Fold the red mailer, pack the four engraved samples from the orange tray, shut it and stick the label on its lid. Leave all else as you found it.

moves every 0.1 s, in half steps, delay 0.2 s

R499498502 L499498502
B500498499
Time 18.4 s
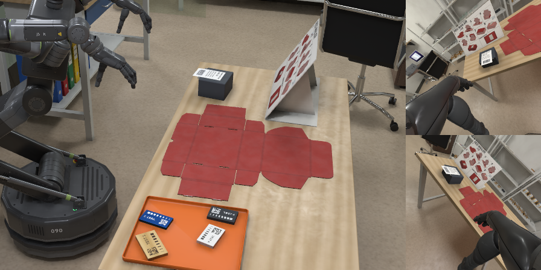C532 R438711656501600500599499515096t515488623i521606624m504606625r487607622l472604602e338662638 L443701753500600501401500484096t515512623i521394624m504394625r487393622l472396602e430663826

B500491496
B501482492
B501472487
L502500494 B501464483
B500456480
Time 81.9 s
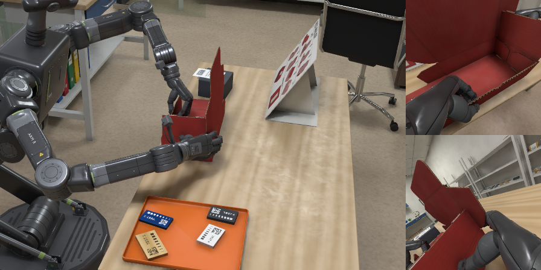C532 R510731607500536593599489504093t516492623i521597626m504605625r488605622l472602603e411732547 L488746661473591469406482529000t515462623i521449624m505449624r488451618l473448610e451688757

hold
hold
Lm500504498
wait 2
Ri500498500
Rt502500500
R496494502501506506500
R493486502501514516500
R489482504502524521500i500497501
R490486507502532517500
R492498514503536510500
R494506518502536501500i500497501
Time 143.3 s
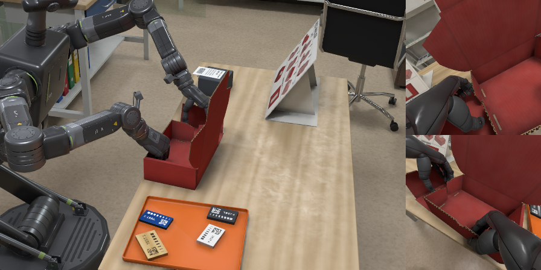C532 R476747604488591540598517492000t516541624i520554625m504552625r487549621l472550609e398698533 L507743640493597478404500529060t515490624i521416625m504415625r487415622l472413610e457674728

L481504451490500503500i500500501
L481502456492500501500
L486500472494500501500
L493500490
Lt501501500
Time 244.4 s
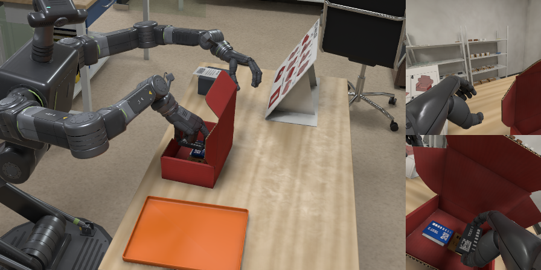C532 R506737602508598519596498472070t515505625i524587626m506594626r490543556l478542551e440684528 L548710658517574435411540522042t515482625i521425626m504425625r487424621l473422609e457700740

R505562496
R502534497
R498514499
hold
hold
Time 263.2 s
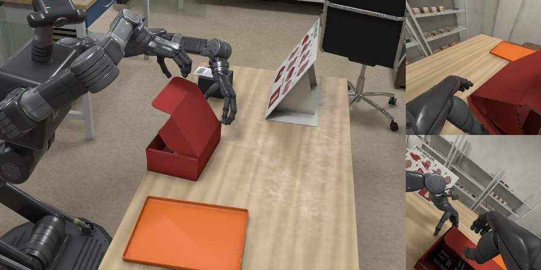C532 R491689635530595501595471487041t515519625i521575625m504575625r488576622l472578609e441653558 L520732644456583466426488566096t515512623i521394624m504394625r488393622l472396602e466702727

R490548500499500494500 L485538494
R478546503499500492500 L485518496
R475546504500500490500
R479548502500500487500t499499499
R487550500498502486500e511510516
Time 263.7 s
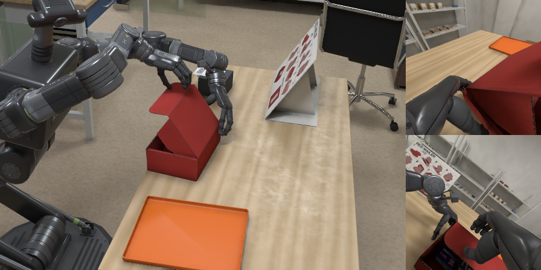C532 R490701635534594501593466487041t516519625i521575625m504575625r488576622l472578609e444657558 L518741644456583467426487566096t515512623i521394624m504394625r488393622l472396602e465706728

R497552498498502483500e512512517
R506552495497502480500e516518519
R513554492498500479500r500498500l500498500e519526514
R517554490497500480500t500509500i500497500m500498500r500494500l500495500e519528514
R509554492497502480500e519526524
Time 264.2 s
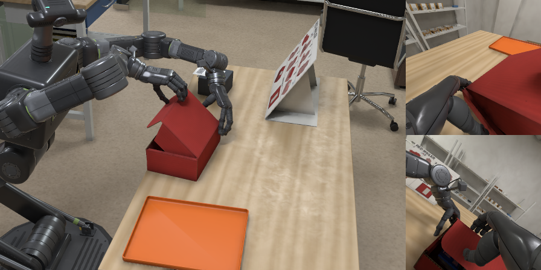C532 R490714635548588499587452487045t515515624i521576625m504575625r488576622l472577609e447660562 L518741644456583467426487566096t515512623i521394624m504394625r488393622l472396602e465706728

R494554498497502478500
R479550502498502476500i500497500
R472548504497500480500
R479530502498500489500 Li500503501
Li500503501
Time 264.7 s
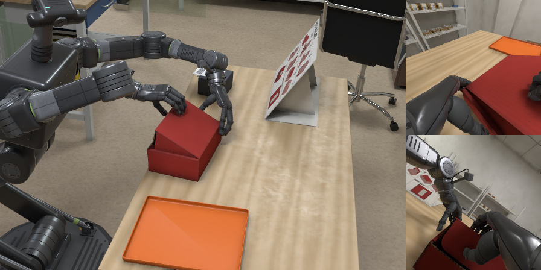C532 R489726635563578497577438488043t515517625i521575625m504575625r487572622l472573609e452667570 L518741644456583466426487566096t515512623i521392623m504394625r488393622l472396602e465706728

R497500498501502498500i500496500m500497500l500498500
Rt500505499
Rt500504499i500498499m500498499
Ri500498499m500498499 Li501502501
Rt500503500i500499500r500499499
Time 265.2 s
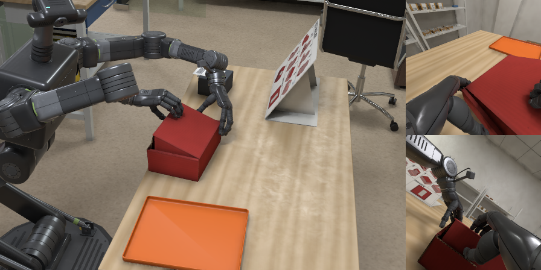C532 R488727635564577497576436487042t515517624i521575626m504575626r487572622l472571609e453668572 L518741644456583467426487566096t515512623i521394624m504394625r488393622l472396602e465705728

Rt500504500i500498500r500498499
Rt500505500i500497500
Ri500498500r500499500
Rt500504500
Li500503501
hold
Ri500499500m500499500
Rt500503500
hold
R500496497501500508500t500501500i500499500m500499500r500499500
R502494494503500522500t500500499i500500499m500500499r500501500
R502492494505500534500t500499500i500501500m500501500l500501500e490490460
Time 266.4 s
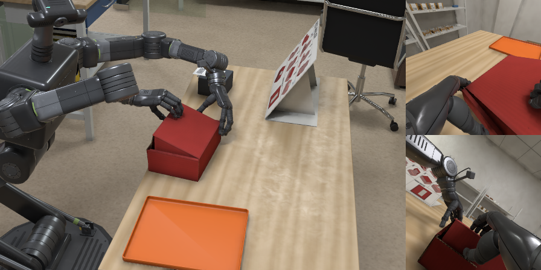C532 R488727635563578497577437487043t515517625i521575626m504575626r487572622l472571609e453668571 L518741644456583467426487566096t515512623i521394624m504394625r488393622l472396602e465705728

R502492494504500538500t500498500i500502500m500502500r500502500l500502500
R500494497504500538500t500497500i500503500m500503500r500503500l500503500
R496502499506500539500t500496500i500503500m500503500r500503500l500504500
R493512500505500536500t500497500i500503500
R492518501505498534500 Li501502500
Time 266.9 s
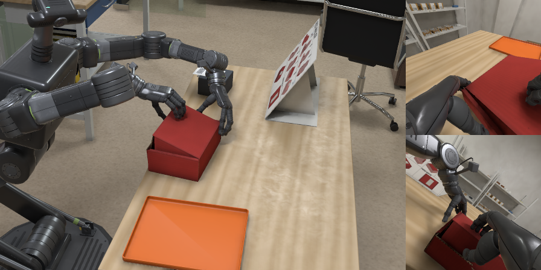C532 R487727634536593500592464485049t515514625i521578625m504579625r487576622l472574609e451667562 L518741644456583467426487566096t515512623i521394624m504394625r488393622l472396602e465706728

R492522501504498528500r500501500
R493524500503498522500e504514491
R496524499502500514500 Li501502500
R496524499503500510500m500497500 Li500503501
R496518499501500506500 Li500505501
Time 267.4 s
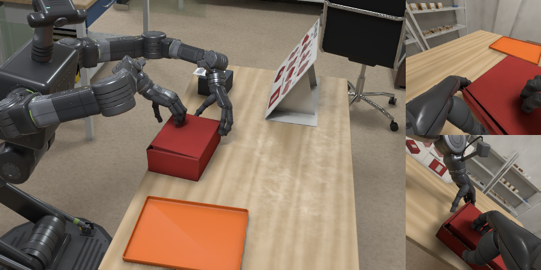C532 R486732635515599503598485485053t515512625i521580625m504582625r487577622l472576609e452671559 L518741644456583467426487566096t515512623i522395624m504394625r488393622l472396602e465706728

Li500506502
Rm500497501 Li500508502
Li500508502
Li500509502
R497504498 Li499508502
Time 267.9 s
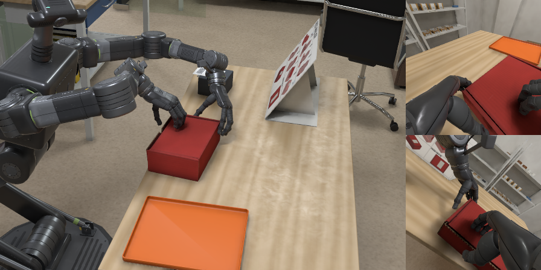C532 R485734635513599503598487485052t515512625i521580625m504579625r487577622l472576609e452672559 L518741644456583466426487566096t515512623i521400625m504394625r488393622l472396602e465705728

Li499508502
Rm500501501
hold
Li500507501
Rm500502501
hold
Li500506501
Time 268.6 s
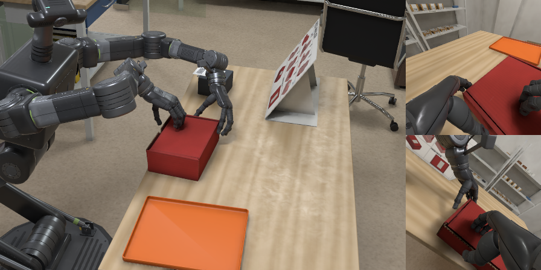C532 R485734635513599503598487486051t515512625i521580625m504577625r487577622l472576609e452672559 L518741644456583466426488566096t515512623i520405626m504394625r488393622l472396602e465706728

Rm499504502
hold
hold
Rm500505502
Rm500505502
hold
Rm500506502 Li501505501
hold
Rm500507502
hold
Li500505501
Rm500508502 Li500504501
hold
Li500503500
Li500502500
Rm500508502
Rm500509503
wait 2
Li501503501
Rm500509502
hold
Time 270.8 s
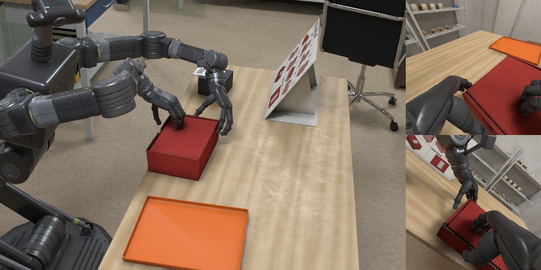C532 R485734635513599503598487485052t515512625i521580625m504579626r487577622l472576609e452672559 L518741644456583466426488566096t515512623i521403627m504394625r488393622l472396602e465706728

Rm499510502
hold
hold
hold
Rm500509502 Li500502500
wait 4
Rm501509501
Li500503501
hold
hold
Rm500506502
Rm500505502
hold
Rm500504502
Li501502500
Rm499503502
hold
Li500503501
Rm500503501 Li500504501
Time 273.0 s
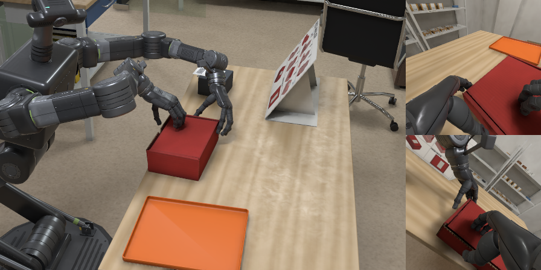C532 R485734635514599503598487486053t515512625i521580625m504581626r487577622l472576609e452672559 L518741644456583466426487566096t515512623i521403626m504394625r488393622l472396602e465706728

hold
Rm500502501 Li500502500
hold
Li500502501
Rm500501501
hold
Li501502500
Rm500500501 Li501501500
Li501500499
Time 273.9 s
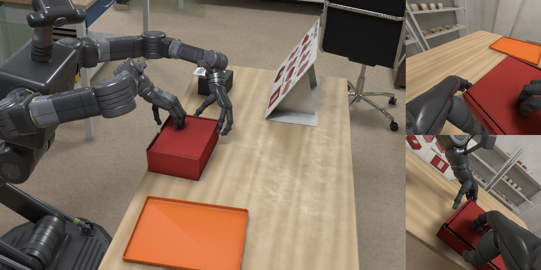C532 R485734635514599503598487486053t515512625i521580625m504581626r487577622l472576609e452672559 L518741644456583466426488566096t515512623i521403627m504394625r488393622l472396602e465706728

Rt500501500r500499500 Lt500498501i501500500m500501500
R500486497t500506500i500495500m500495500r500495500l500495500 L500476500t500488502i500498500m500507500r500506500l500504502
R500458497 L506444502t500483502i500497500m500512501r500512500l500509504
R506440479502494501500t500506500i500495500m500494499r500495500 L505418514500498493500m500513500r500512500l500508504
R514444451501484498500t500505500i500495500m500494500r500495500l500495500 L497416530499492484500t500490499i500498499m500512500r500512500
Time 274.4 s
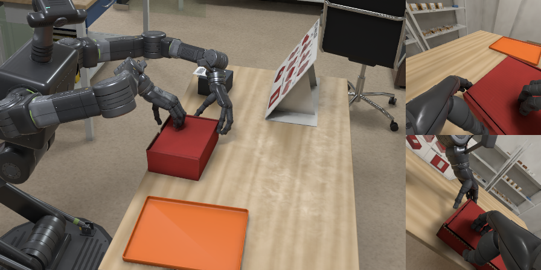C532 R486731635513599503598488486046t515516625i521577625m504577626r487573622l472572609e451671558 L519736644456583466426487566087t515502625i521400626m504400625r488399622l472400604e465704728

R526460422501474496500t500505500i500495500m500495500r500495500l500495500e460502396 L488434553500486473500t500490500i500497499m500511500r500512500l500505503
R532470407502468494500t500505500i500495500m500495500r500495500l500495500e447510381 L479460569499480462500t500488500m500512500r500512500l500510503
R536478397502466494500t500505500i500495500m500494500r500495500l500494500 L474478578498478456500t500486500m500512500r500512500l500510503
R536486392501466496500t500506500i500495500m500495500r500495500l500494500 L475486581499476454500t500489500m500512500r500512500l500510501
R536486392499466494500t500506500i500495500m500495500r500495500l501494500 L478484576499476454500t500491500m500511500r500512500l500507499e411500579
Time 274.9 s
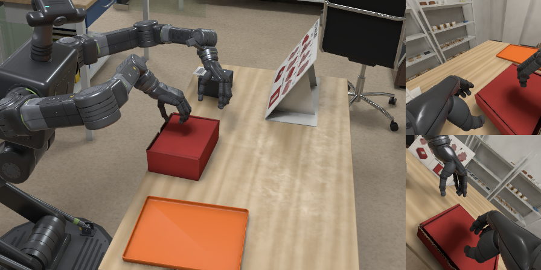C532 R493721615515599507598485509029t515524625i521569625m504569625r487565622l472564609e441671535 L517723659487591461417511554058t515482625i521398626m504421625r488420622l473416611e453699744

R534486393500466493500t500506500i500495500m500495500r500495500 L476486572499476454500t500494498i500506501m500502499r500494500l500497498e407502571
R535484396500466493500t500506500i500495500m500495500r500495500 L474486575497476453500t500501500i499500500m500502500r500502500l500495499e399504565
R538482399502466494500t500506500i500495500m500495500r500495500l500499500 L473484577497476453500t500499500i500504499m500503500r500504500l500501500
R540484400499466494500t500506500i500495500m500494500r500497500 L473486577499476454500i500504498r500505500l500510500
R539488397499466494500t500505500i500495500m500495500 L472492574499476454500i500508499r500505500l500511500
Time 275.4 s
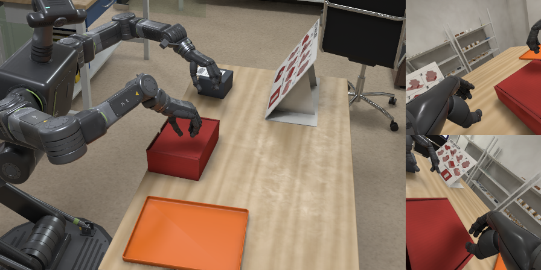C532 R502718589517598512591480537013t515533625i521561625m504561626r487558622l473559609e424680513 L513719678532587462418545536046t515477624i521403626m504429625r488427622l473418610e429700762

R537488403499468494500t500506498i500497499m500498499 L474492568501478456500i500509499l500504500
R531490411501470496500t501517494i499491497m500496498 L479492562500482460500i500512500l500504500
R529490421499472494500t499500500i500499500m500499500 L483490557499484464500i500512500
R526488425499474494500 L484492558501482466500i500513500
R527486423499474494500 L484492558501482466500i500512500e444504508
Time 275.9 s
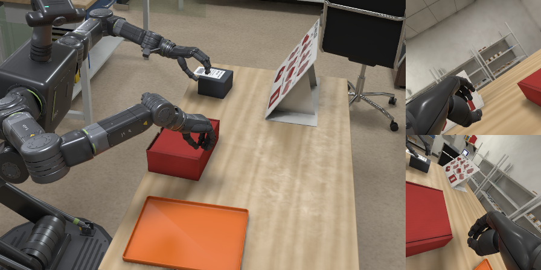C532 R510716569517597516579477557000t515544622i521555624m504556624r487557622l473559609e418688508 L509717693563572469432569523036t515475624i521418625m504431625r488430622l472427609e407700769

R527486420501472496500t500497501e518512509 L485492551498484469500t501488497i500504499m500503499
R533488412499470494500 L490494530t500501500i500501500m500499500
R531484418499472494500 L496492509499498492500i500502500m500499500
R518496446500482497500 L498498499501500498500
hold
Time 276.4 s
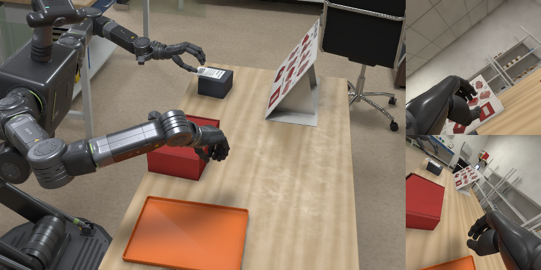C532 R517713549517596520563474573004t515537625i521556625m504556625r487557622l473559609e423692510 L507716703578558476445582517029t515473624i521427625m504431625r488430622l472428609e397700770

R498498499 L497498500
R497496500498500499500 Li500501500
hold
hold
hold
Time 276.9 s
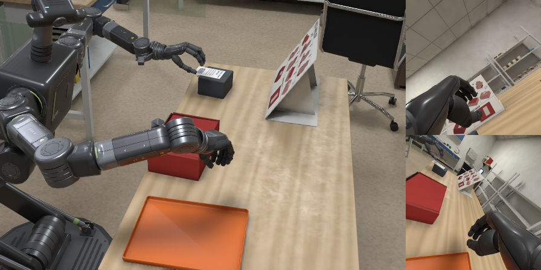C532 R518712547517596521560473576004t515537625i521556625m504556625r487557622l473559609e425692511 L507716703578557476445582517030t515476624i521431625m504431625r488430622l472428609e397700770

B498504499
B493513498
B486525496
B479537495
L496498509 B474547493
B471552492
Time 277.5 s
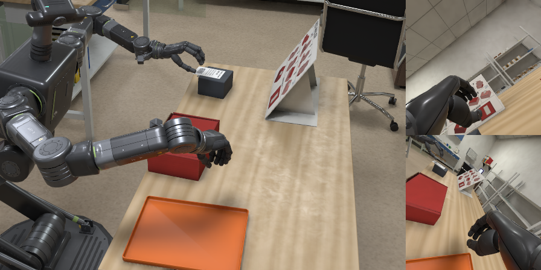C532 R515713552517596521560473575004t515537625i521556625m504556625r487557622l473559609e419692521 L505716709578558476445582518030t515476624i521431625m504431625r488430622l472428609e394700780

B469555491
B469555491
B471552492
B474547493
B478539494
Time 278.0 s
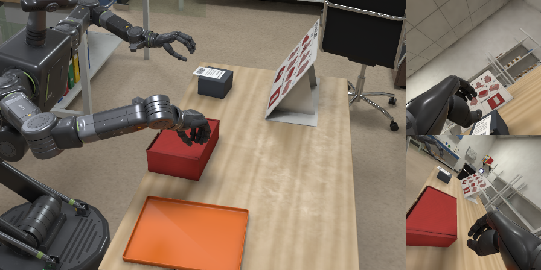C532 R500712581517596520563474573004t515537625i521556625m504556625r487557622l473559609e405692549 L495716738577557473446582519030t515476624i521431625m504431625r488430622l472428609e388700809

B484528496
B491516498
hold
hold
hold
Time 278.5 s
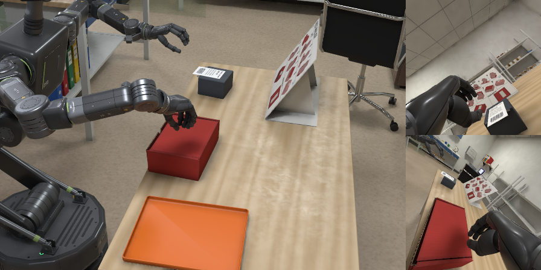C532 R493712593518596519564474572004t515537625i521556625m504556625r487557622l473559609e398692563 L491716751577557472446582520030t515476624i521431625m504431625r488430622l472428609e385700823

hold
hold
hold
hold
hold
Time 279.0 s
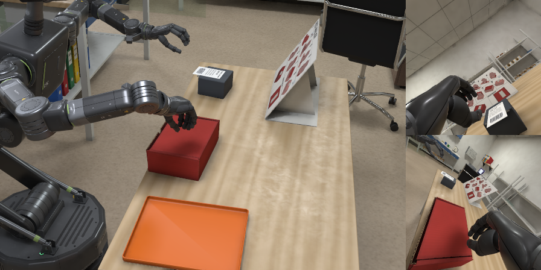C532 R494712593518596520564473572004t515537625i521556625m504556625r487557622l473559609e399692562 L491716750577557472446582520030t515476624i521431625m504431625r488430622l472428609e385700822

hold
hold
hold
L504534495
L509570492
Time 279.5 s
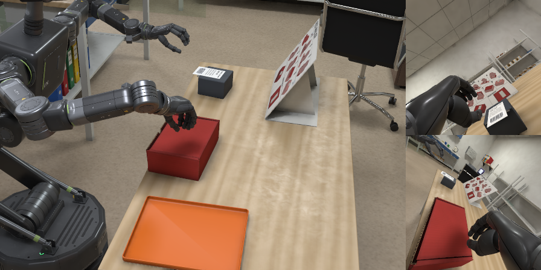C532 R494713593518596520564473572004t515537625i521556625m504556625r487557622l473559609e399692563 L491716750577557472446582520030t515476624i521431625m504431625r488430622l472428609e385700822

L513596490
L514594491
L525570486
L536542485
L530516490
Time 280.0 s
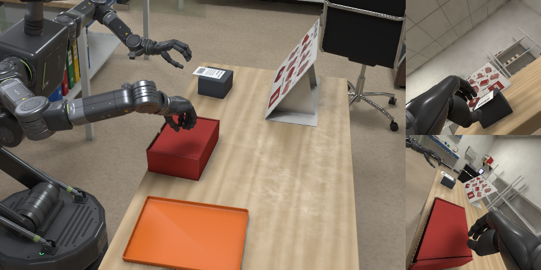C532 R494713593518596520564474572004t515537625i521556625m504556625r487557622l473559609e399692563 L496736747577557472446582520030t515476624i521431625m504431625r488430622l472428609e395702821

hold
L500496500
hold
hold
L498498499
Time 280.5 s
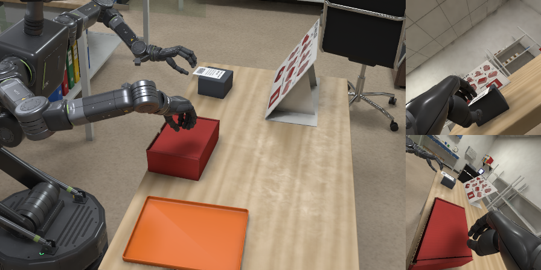C532 R494712593518596520564473572004t515537625i521556625m504556625r487557622l473559609e398692562 L499737746577557472446582520030t515476624i521431625m504431625r488430622l472428609e400703819

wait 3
R497482500 L509498494
R497472500 L520500490
R500500503 L527500487
R502546507 L524498491
R502572507 L522496491
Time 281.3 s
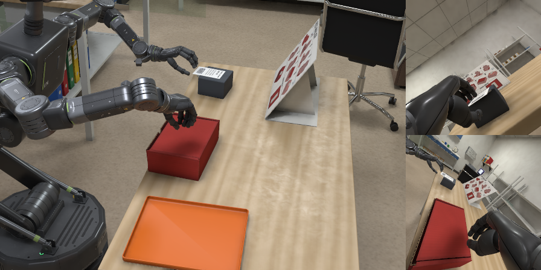C532 R494710593518596520564473572004t515537625i521556625m504556625r487557622l473559609e399691563 L502738745577557472446582520030t515476624i521431625m504431625r488430622l472428609e403704818

R501568506500498500500 L519494492
R498542503 L510494493
L502496497
hold
hold
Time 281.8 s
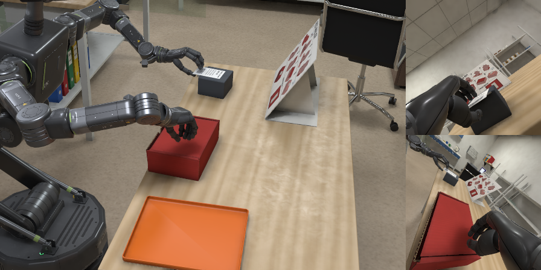C532 R495724594517597520563474573004t515537625i521556625m504556625r487557622l473559609e398698562 L507737743577558472446582520030t515476624i521431625m504431625r488430622l472428609e407705817

hold
hold
Lt500497500i500502500m500502500r500504500l500503500
Lt500495500i500504500m500505500r500506500l500505500
hold
Lt500495500i500504500m500505500r500506500l500505500
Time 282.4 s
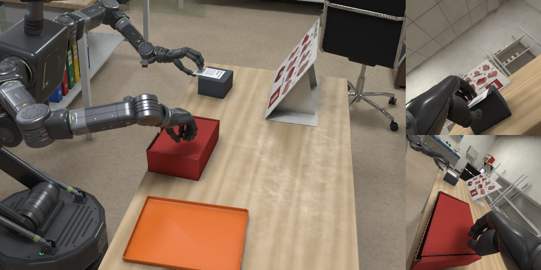C532 R495723594517596520563474573004t515537625i521556625m504556625r487557622l473559609e398698562 L507738743577557472446582520026t515474624i521433625m504432625r488434622l472431609e407705817

Lt500496500i500504500m500505500r500506500l500505500
Lt500496500i500504500m500505500r500506500l500506500
Lt500496500i500504500m500505500r500506500l500506500
Lt500496500i500504500m500505500r500506500l500506500
Lt499496500i500504500m500505500r500506500l500506500
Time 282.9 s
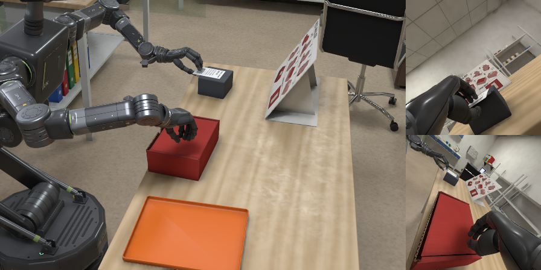C532 R495723594517596520563474573004t515537625i521556625m504556625r487557622l473559609e398698562 L507738743577557472446582520013t516467624i521439625m504440625r488442622l472439609e407705817

Lt499495500i500505500m500505500r500505499l500506500
Lt500495500i500505500m500505500
Lt500495500i500505500m500500499r500501499
Lt500500499i500505500m500499499
Lt501491497i500503499m500504498r500501500l501503500
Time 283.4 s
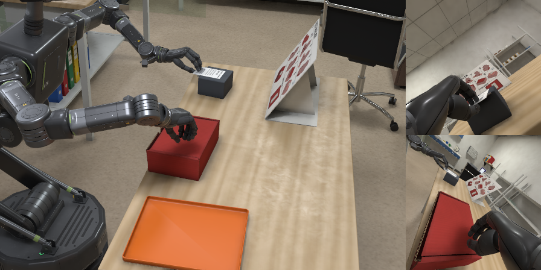C532 R494723594517596520563474573004t515537625i521556625m504556625r487557622l473559609e398698562 L507737743577557472446582520003t515463625i521445626m504445626r487448622l472447610e407705817

Lt503476490i499511495m501508497r501503499
Lt505464481i499518490m501512495r501505498
Lt506461478i499520489m501513494r501506497
Lt505466480m501514493r501507497
L500500500t505467481
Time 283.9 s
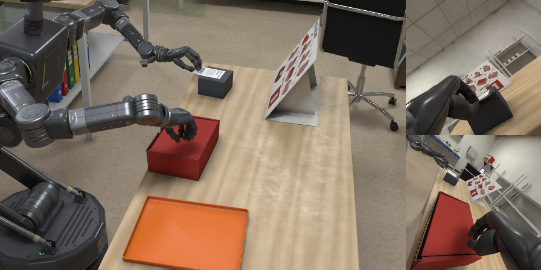C532 R494723594517596520563474573004t515537625i521556625m504556625r487557622l473559609e398698562 L507736743578557472447582520000t515458623i519446625m504445625r488448622l473450610e407705817

L502488501i500520490
L504472498t504468482m499514493r501507497
L510454497
L514438495
L519434492
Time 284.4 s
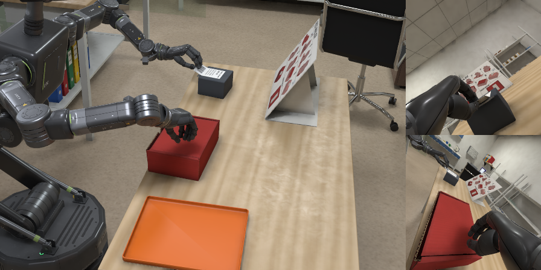C532 R495723594517596520563474573004t515537625i521556625m504556625r487557622l473559609e398698562 L508730742577557472446582520000t515456622i520447624m504447625r488452620l473450610e407704817

L516438475i499520490r500501500
L511448448e544482481
Re500494500 L501460421500498500500e560484470
L497472403e574486461
L492482394502498501500
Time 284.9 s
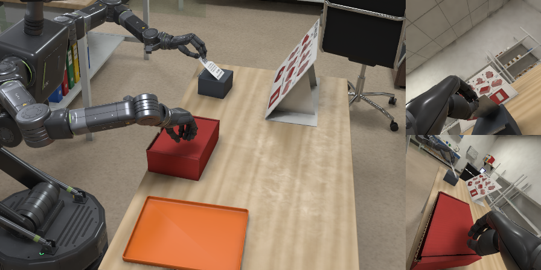C532 R495723594517597520563474573004t515537625i521556625m504556625r487557622l473559609e398697562 L512719733577557472446582520000t516456622i522447625m504447625r488454619l473450610e414701814

L490486390
L488484389500498500500t504470484
L486486388e586486422
L486484392500498500500
L483484395502498501500m501514492
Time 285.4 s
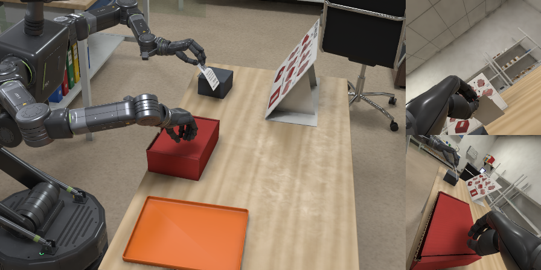C532 R495723594517596520563474573004t515537625i521556625m504556625r487557622l473559609e398697562 L510715707577558474445581519000t516456623i522447625m504447625r488454619l473450610e434699799

L484488398500498503500e566490407
R499498502 L482490397e561490401
L484488394500498500500e556490395
L486488395e548492391
L489484394500498500500e540490390
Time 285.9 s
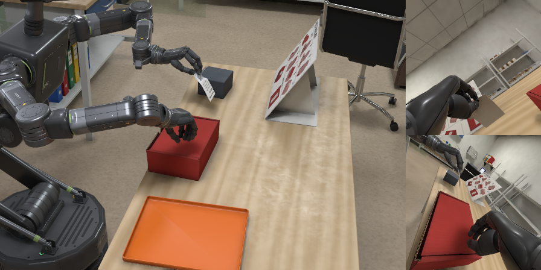C532 R495724594517596520563474573004t515537625i521556625m504556625r487557622l473559609e398697562 L506713680577559475444580519000t516456623i522446625m501448625r488454619l473450610e451696776

L489484397e531492391
L487482393499498502500e524490388
L483486392t503471484i498522489e516496385
L481484391500498500500e508496382
L486486395502498501500e501498388
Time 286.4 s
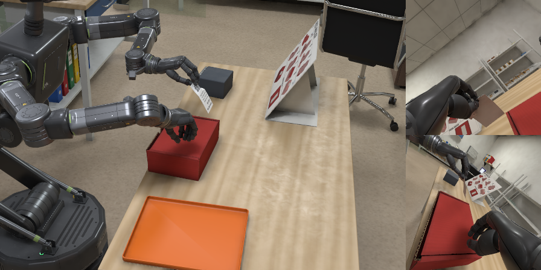C532 R495723594517596520563474573004t515537625i521556625m504556625r487557622l473559609e398697562 L503710653576560476442580518000t516456623i521446625m501448625r488454619l473450610e458693748

L490484396e494496388
L489480394500498500500e485496389
L487482393e478498389
L488486396500498500500t502472484i500523488m504513492e470500390
L492504414e471516409
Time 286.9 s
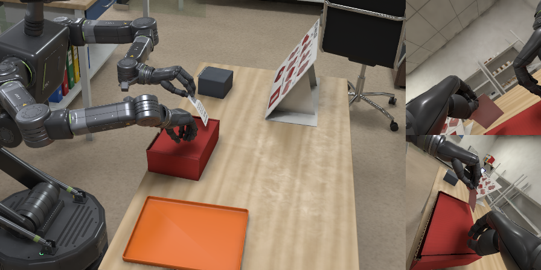C532 R495723594517596520563474573004t515537625i521556625m504556625r487557622l473559609e398697562 L500706624576561479441579518000t515456623i520446625m501448624r489454619l473450610e456692721

L493524442e479540437
L497532473e489546467
L499518492
hold
L498498503t501472485
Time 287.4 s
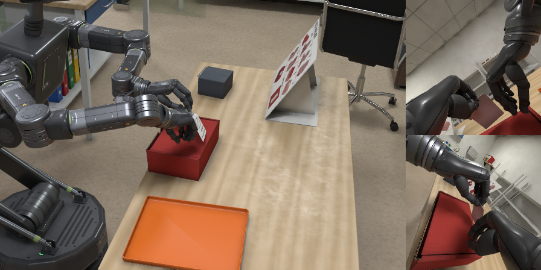C532 R495723594517596520563474573004t515537625i521556625m504556625r487557622l473559609e398697562 L500711613576562479441579517000t515456623i520446625m501449624r489454619l473450610e451698707

hold
hold
Lt501473485m504514491
L499496504
L500496507
